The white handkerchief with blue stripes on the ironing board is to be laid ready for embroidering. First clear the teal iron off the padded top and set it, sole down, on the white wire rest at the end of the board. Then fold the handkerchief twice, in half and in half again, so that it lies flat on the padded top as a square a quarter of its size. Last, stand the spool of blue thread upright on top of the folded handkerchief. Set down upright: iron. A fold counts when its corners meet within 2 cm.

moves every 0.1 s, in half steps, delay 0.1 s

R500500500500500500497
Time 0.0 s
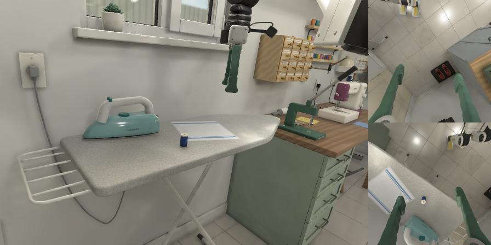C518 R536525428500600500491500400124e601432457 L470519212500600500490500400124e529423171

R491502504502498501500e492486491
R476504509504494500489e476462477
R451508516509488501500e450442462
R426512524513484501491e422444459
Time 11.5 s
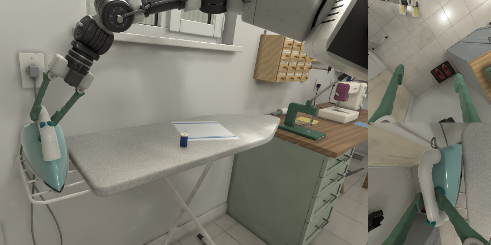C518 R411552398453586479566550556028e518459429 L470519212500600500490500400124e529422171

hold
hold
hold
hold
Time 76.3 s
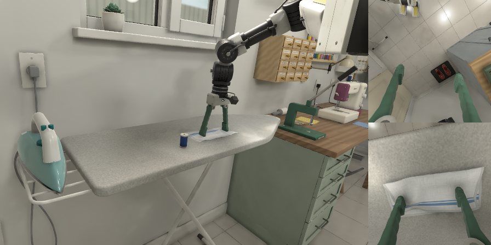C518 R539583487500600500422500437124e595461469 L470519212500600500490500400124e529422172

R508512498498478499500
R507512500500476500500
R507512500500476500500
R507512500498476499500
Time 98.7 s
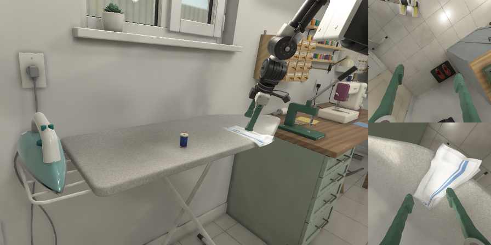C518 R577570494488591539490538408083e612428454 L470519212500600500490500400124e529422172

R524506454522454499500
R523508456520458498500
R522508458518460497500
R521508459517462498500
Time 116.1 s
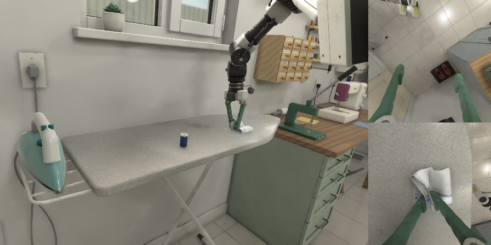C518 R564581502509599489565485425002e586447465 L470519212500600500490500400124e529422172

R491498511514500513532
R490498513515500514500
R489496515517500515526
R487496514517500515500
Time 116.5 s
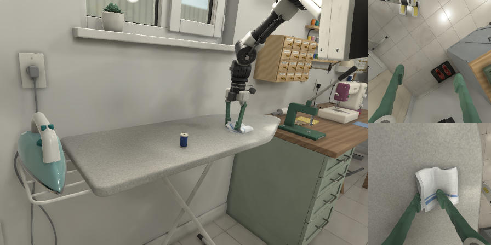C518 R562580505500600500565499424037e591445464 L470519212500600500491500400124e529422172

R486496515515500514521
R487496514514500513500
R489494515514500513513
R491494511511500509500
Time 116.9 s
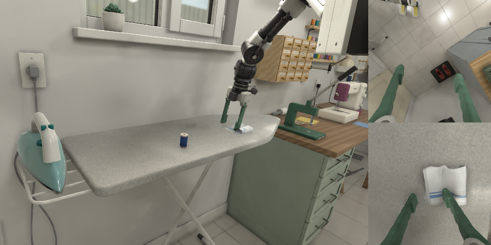C518 R559579508491599511565514425066e596442463 L470519212500600500490500400124e529422172

R493494508508500507500
hold
hold
hold
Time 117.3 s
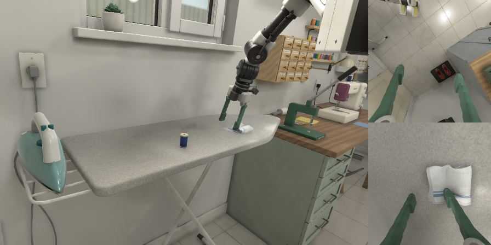C518 R558578509486598515564521426070e598440462 L470519212500600500491500400124e529422172

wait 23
R499506502
R498510503
R498510503
R499506502
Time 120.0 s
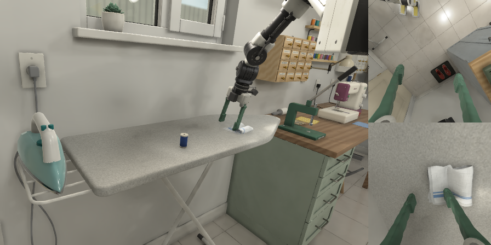C518 R558580510487598515564520426070e598442463 L470519212500600500490500400124e529422172

hold
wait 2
R500504504
R499504509
R498504511
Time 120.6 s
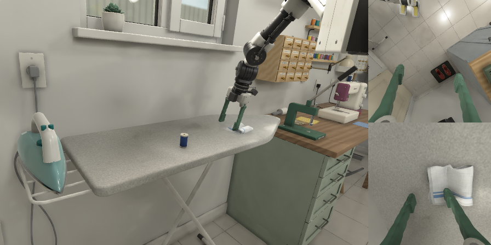C518 R558580510487598515564520426070e598442463 L470519212500600500490500400124e529422172

R498504511
R498504511
hold
R500504504
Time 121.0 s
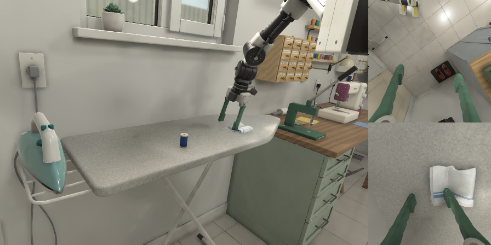C518 R558580512487598515564520426070e597443463 L470519212500600500490500400124e529422172

hold
hold
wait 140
R500502500
R500496500
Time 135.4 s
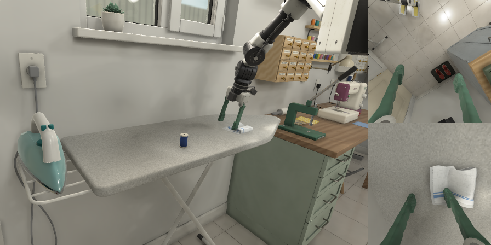C518 R557580512487598515564520426070e597443463 L470519212500600500490500400124e529422172

R502480501
R505464503
R511456513
R518460524
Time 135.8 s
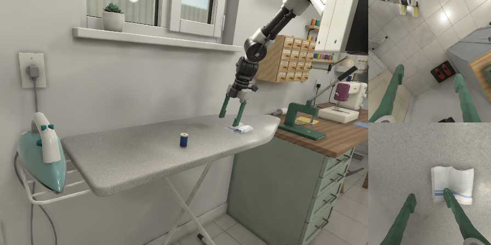C518 R558575513486598515564520426070e598440462 L470519212500600500490500400124e529422172

R525474540
R527494548
R521508543
R514516527
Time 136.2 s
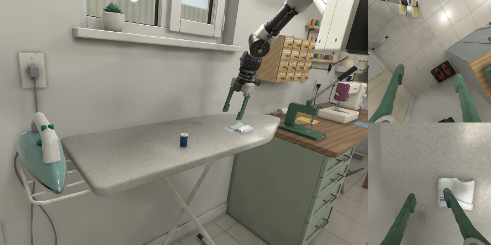C518 R563570521486598515564520426070e599438461 L470519212500600500491500400124e529422172

R506520513
R501524503
R500528500
R500526500
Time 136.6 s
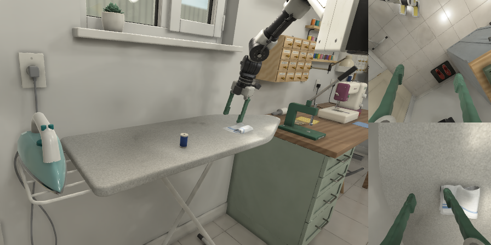C518 R565574524486598515564520426070e599443463 L470519212500600500490500400124e529422172

R500522500
R500514500
R500508500
hold
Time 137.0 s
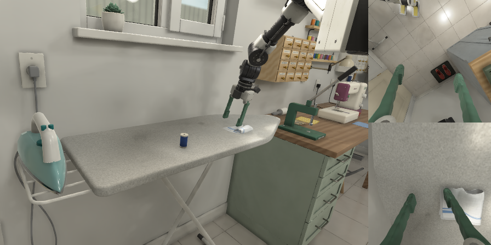C518 R565579524486598515564520426070e599446464 L470519212500600500490500400124e529422172

hold
hold
hold
hold
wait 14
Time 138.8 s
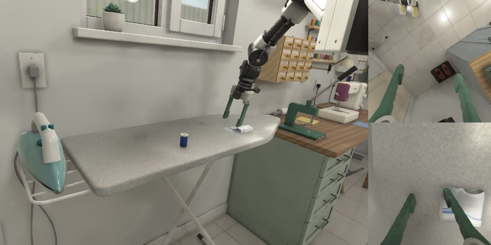C518 R565579524486598515564520426070e599446464 L470519212500600500490500400124e529422172

hold
hold
hold
hold
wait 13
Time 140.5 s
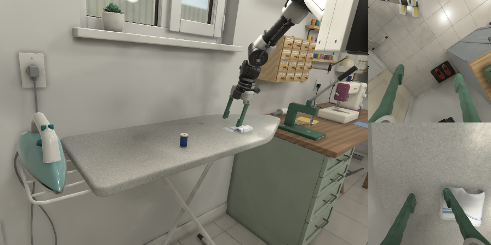C518 R565579524486598515564520426070e599446464 L470519212500600500490500400124e529422172

hold
hold
hold
hold
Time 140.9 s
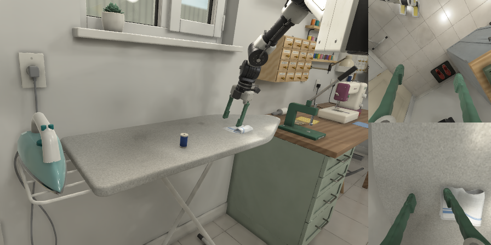C518 R565579524486598515564520426070e599446464 L470519212500600500490500400124e529422172

hold
hold
hold
hold
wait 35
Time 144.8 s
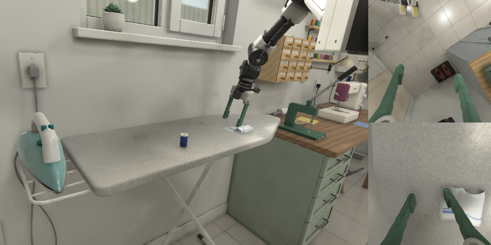C518 R565579524486598515564520426070e599446464 L470519212500600500490500400124e529422172

hold
hold
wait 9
R500494500
R501486498
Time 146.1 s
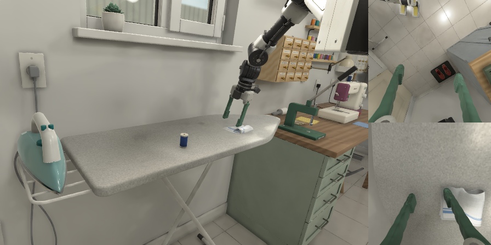C518 R565579524486598515564520426070e599446464 L470519212500600500490500400124e529422172

R501468498500502500500
R500454496500506500496
R504458489497522501500
R510474476493540500492
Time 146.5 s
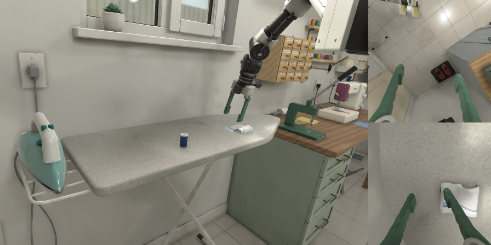C518 R565572523487598516561521423070e600441462 L470519212500600500490500400124e529422172

R516488465490556501500
R516498461490568501495
R518502457488572500500e512494495
R519502456488574500495
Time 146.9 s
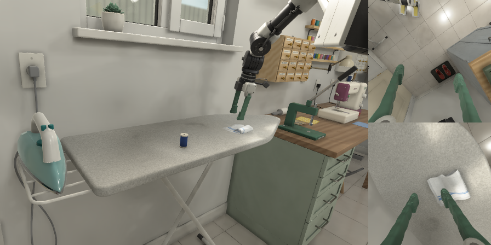C518 R568570517492599514528516405057e604437460 L470519212500600500490500400124e529422172

R518502457488574500500
R516502456488572500495
R517504455488572500500
R518504457488572500495
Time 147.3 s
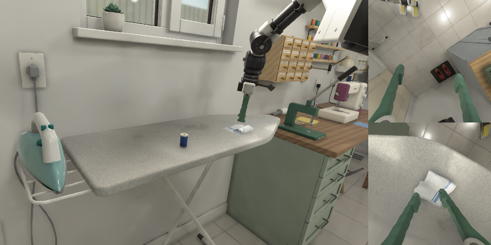C518 R572570506498600508468507406047e607437459 L470519212500600500490500400124e529422172

R518504457488570500500
R514506460490564501500
R509512473493544500500
R507520483496522500500
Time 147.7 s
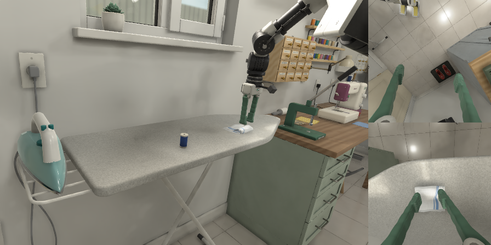C518 R575571497499600502427501432042e613438459 L470519212500600500491500400124e529422172

R505524491498508499500
R506524494
R506522494
R506520494
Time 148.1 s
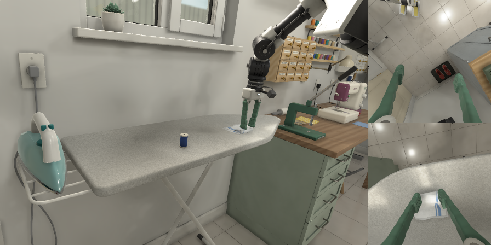C518 R576576495500600500423500436042e613441460 L470519212500600500490500400124e529422172

R505520496
R502520497
R501516498
R501512498
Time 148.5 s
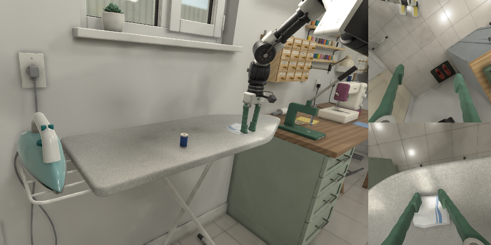C518 R577580494500600500423500436042e613443461 L470519212500600500490500400124e529422172

hold
hold
hold
hold
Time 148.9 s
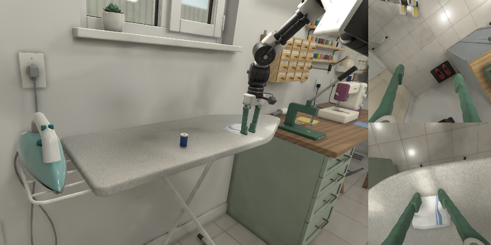C518 R577581494500600500423500436042e613444462 L470519212500600500490500400124e529422172

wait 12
R500496500
R500490500
R497476498
R491464492
R476454481
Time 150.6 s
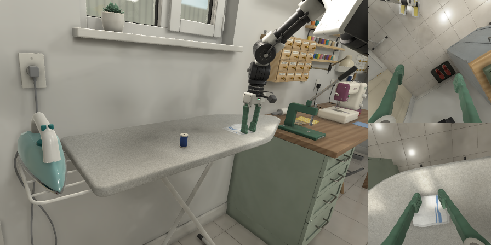C518 R577579494500600500423500436042e613443461 L470519212500600500490500400124e529422172

R460454470
R443462460
R427472451
R420476446
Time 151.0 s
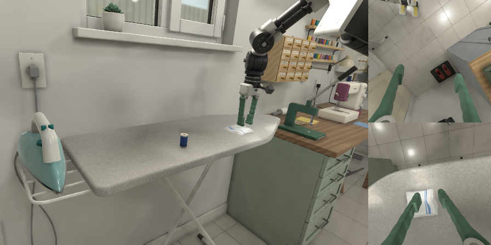C518 R571570489500600501423500436042e613438459 L470519212500600500491500400124e529422172

R417476444
R418478443
R418480443497500501503e461518515
R419486441497496501500
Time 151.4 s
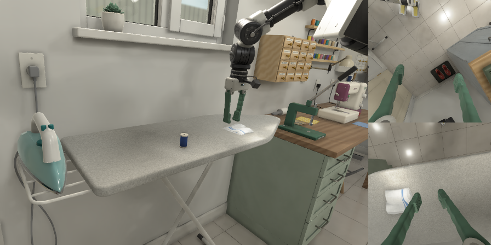C518 R551564476500600501423501436042e608440461 L470519212500600500490500400124e529422172

R419492444500492500509
R429500452500490500500
R438504459500488500500
R443506462499488502506
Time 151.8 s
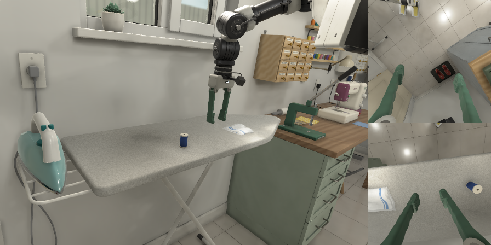C518 R534562464500600501426500433051e597447465 L470519212500600500490500400124e529422172

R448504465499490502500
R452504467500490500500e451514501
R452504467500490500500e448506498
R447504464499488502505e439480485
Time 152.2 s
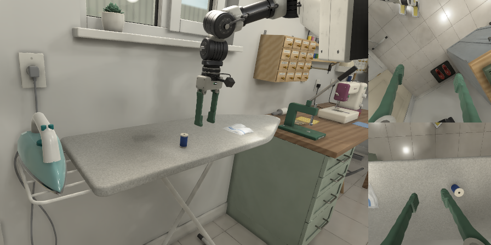C518 R523563457500600500432501427057e587452466 L470519212500600500490500400124e529422172

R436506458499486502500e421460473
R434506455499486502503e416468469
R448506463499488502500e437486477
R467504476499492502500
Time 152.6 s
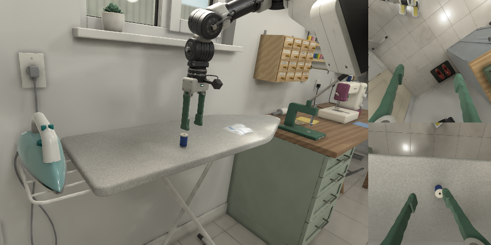C518 R511565448500600501439501421065e570446461 L470519212500600500490500400124e529422172

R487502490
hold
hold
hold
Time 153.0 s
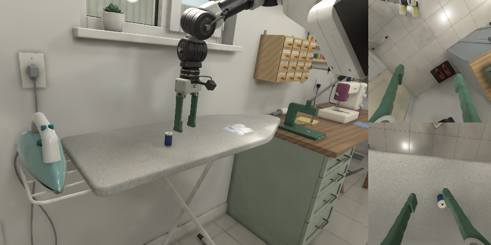C518 R506565445500600500442500419065e565445459 L470519212500600500491500400124e529422172

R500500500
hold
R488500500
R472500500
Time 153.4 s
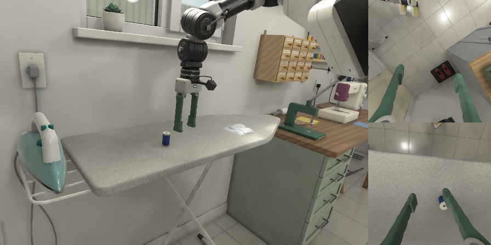C518 R506565445500600500442500419065e566445460 L470519212500600500490500400124e529422172

R451502501
R433504500
R438516499
R454530499
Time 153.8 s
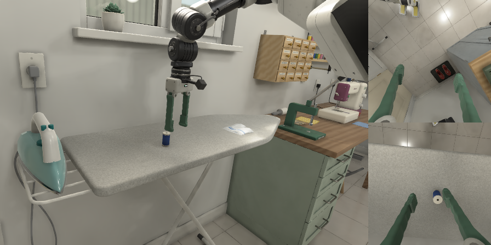C518 R497566446500600500442500419065e556444456 L470519212500600500490500400124e529422172

R477542500
R493546500
R500540500
R500528500
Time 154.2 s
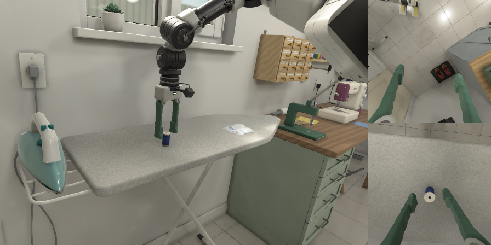C518 R490574445500600500442500419065e548449453 L470519212500600500490500400124e529422172

R500514500
hold
hold
R500500500500500500460
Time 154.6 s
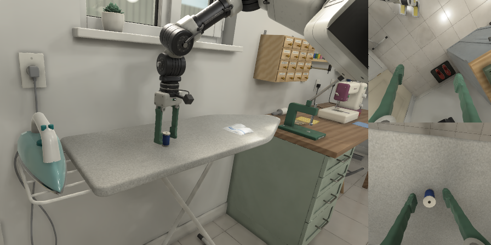C518 R490578445500600500442500419065e547451453 L470519212500600500491500400124e529422172

R500500500500500500460
R500500500500500500460
R500500500500500500460
R500500500500500500460
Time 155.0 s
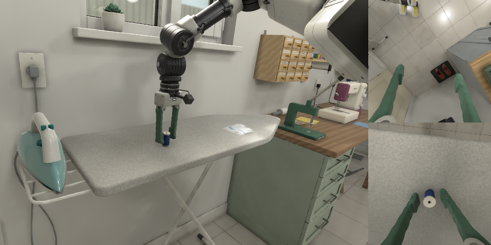C518 R490578445500600500442500419045e547451453 L470519212500600500490500400124e529422172

R500500500500500500469
hold
hold
hold
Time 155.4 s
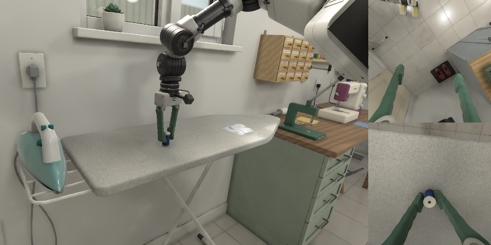C518 R490578445500600500442500419025e547451453 L470519212500600500490500400124e529422172

hold
R500486500
R502472501
R509456505
R520448514
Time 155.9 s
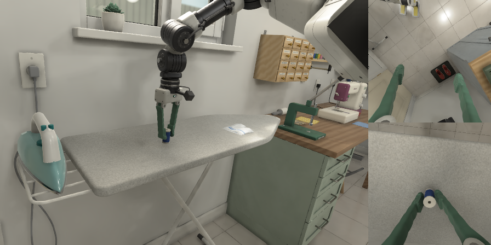C518 R491574446499600500442500419025e548449453 L470519212500600500490500400124e529422172

R542458531
R562476548
R577492559
R582498562
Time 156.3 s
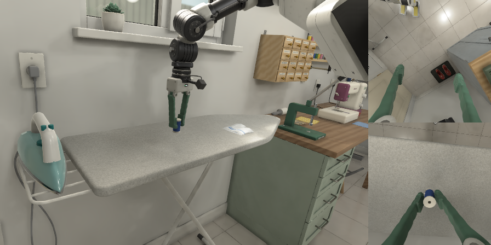C518 R499566452499600500442500419025e560446458 L470519212500600500491500400124e529422172

R578502557
R569502552
R564502549
R560500544e559506509
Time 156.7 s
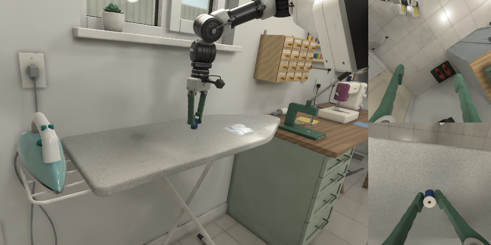C518 R515566464499600499442499418025e580452465 L470519212500600500490500400124e529422171

R558500543e543480497
R561500547e541472494
R566500550e545476494
R571500553e544474491
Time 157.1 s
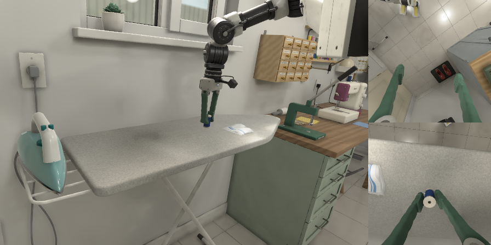C518 R530567475500600500442500418025e591450466 L470519212500600500490500400124e529422172

R579500560e543466486
R584502563
R587500565
R587500565
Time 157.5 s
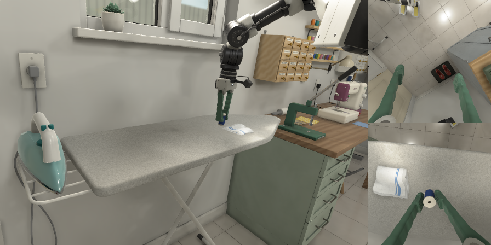C518 R547567487500600500442500418025e601444463 L470519212500600500490500400124e529422172

R586502564
R580506561
R564516549
R545524533
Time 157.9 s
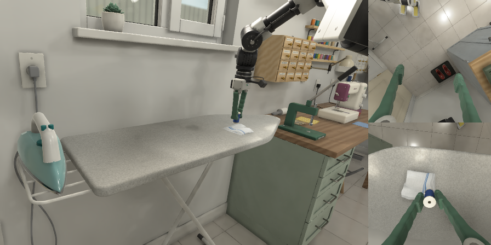C518 R565568501500600500442500419025e607440461 L470519212500600500490500400124e529422172

R523526516
R508522507
R502514501
hold
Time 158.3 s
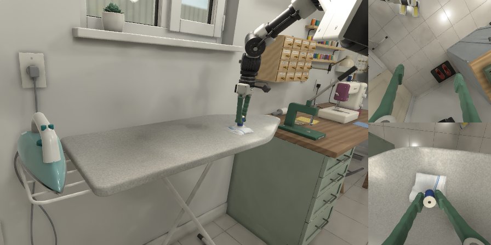C518 R570573504500600500442500419025e608443462 L470519212500600500490500400124e529422172

hold
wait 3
R500502500
R500506500
R500512500
